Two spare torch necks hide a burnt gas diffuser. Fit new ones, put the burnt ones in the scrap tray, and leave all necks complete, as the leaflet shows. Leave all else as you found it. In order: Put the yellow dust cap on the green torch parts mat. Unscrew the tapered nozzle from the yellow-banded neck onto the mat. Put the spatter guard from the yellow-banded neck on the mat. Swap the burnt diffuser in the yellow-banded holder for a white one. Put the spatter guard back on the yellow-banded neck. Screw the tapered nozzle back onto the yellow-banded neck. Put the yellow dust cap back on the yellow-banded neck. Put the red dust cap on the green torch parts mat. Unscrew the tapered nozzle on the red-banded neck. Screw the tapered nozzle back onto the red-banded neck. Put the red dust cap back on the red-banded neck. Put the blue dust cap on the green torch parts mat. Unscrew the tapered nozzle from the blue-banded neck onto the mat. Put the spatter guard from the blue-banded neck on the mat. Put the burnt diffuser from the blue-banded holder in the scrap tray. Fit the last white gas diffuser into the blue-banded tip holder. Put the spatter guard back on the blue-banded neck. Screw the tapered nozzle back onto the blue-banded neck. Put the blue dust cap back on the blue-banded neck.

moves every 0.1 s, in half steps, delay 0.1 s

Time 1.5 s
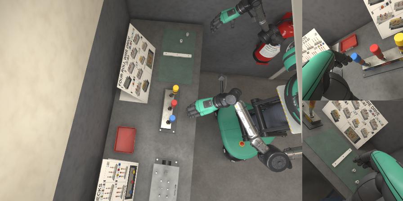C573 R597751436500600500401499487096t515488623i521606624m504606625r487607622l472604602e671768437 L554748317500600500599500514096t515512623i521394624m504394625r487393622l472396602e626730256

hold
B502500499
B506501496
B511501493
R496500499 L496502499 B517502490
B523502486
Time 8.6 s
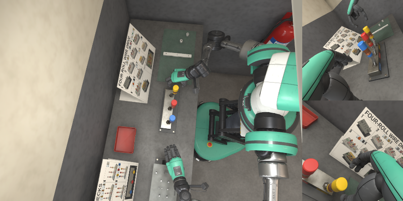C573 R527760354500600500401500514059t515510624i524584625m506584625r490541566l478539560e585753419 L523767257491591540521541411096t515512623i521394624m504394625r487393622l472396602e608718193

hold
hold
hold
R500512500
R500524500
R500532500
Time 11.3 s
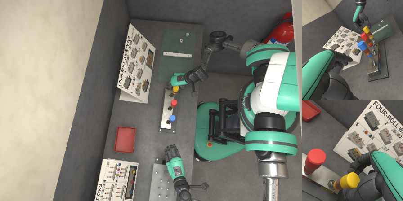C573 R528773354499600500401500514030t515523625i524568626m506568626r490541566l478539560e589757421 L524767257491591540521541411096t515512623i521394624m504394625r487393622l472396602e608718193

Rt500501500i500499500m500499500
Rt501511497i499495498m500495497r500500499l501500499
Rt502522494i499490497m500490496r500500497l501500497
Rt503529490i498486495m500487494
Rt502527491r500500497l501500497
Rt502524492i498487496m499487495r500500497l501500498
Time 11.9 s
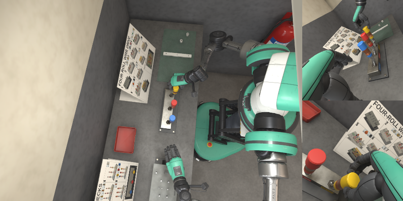C573 R528773354500600500401500514025t515526624i524566625m506567625r490540563l479539557e589757421 L524767257491591540521541411096t515512623i521394624m504394625r487393622l472396602e608718193

Rt501519495i499490498m499490497l500500498
Rr500500497l500500498
Rl500500498
R500498500r500500497l500501498
R501494503
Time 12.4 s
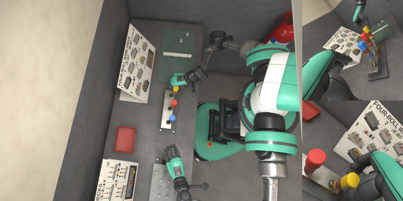C573 R528773353499600500401500514026t515526624i524566626m506567625r490540560l479539554e589757421 L524767257491591540521541411096t515512623i521394624m504394625r487393622l472396602e608718193

R501490503
R502488501i498490497r499501498l500501498
R502488501
R502486501
R502484501r500502499l500501499
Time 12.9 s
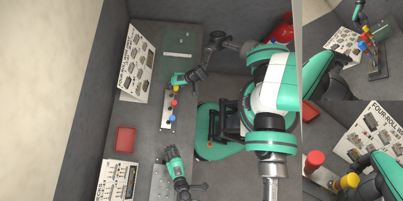C573 R528771354500600500401500513026t515526624i524566626m506567625r490541557l478541551e589756421 L524767257491591540521541411096t515512623i521394624m504394625r487393622l472396602e608718193

R502484501
R502482501
R502482501
R500480500
R500480500
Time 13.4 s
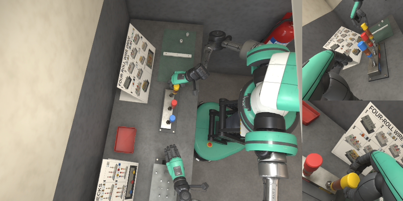C573 R528767354499600500401499514026t515526624i524566625m506567625r490543556l478542551e587755420 L524767257491591540521541411096t515512623i521394624m504394625r487393622l472396602e608718193

R500478500
R501480498
R501484498
hold
hold
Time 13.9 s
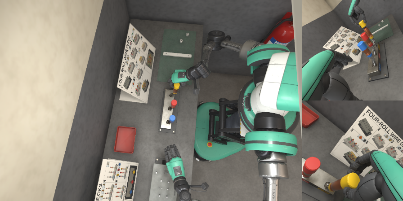C573 R528762353500600500401500514026t515526624i524566625m506567625r490543556l478542551e585753419 L524767257491591540521541411096t515512623i521394624m504394625r487393622l472396602e608718193

hold
R498498516
R494498532
R492500544
R492500550
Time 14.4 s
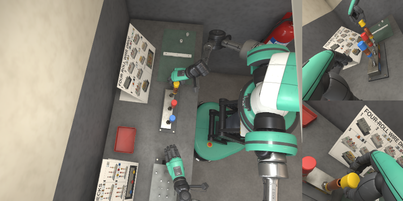C573 R527761358499600500401500513026t515526624i524566625m506567625r490543556l478542551e588753422 L524767257491591540521541411096t515512623i521394624m504394625r487393622l472396602e608718193

R491500559
R490500567
R488506577e550486544
R486516582
R487532580t502521494i499489497m500489496
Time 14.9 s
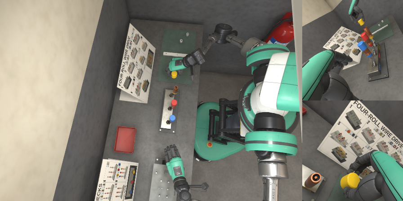C573 R524763375500600500401500513026t515526624i523566625m506567625r490543556l478542551e600750433 L524767257491591540521541411096t515512623i521394624m504394625r487393622l472396602e608718193

R487546574t503524492i499488496m500488495
R489562562t503526491i498487496m500486495
R491576548t503528490i498486495m500486494
R494584534
R495586524
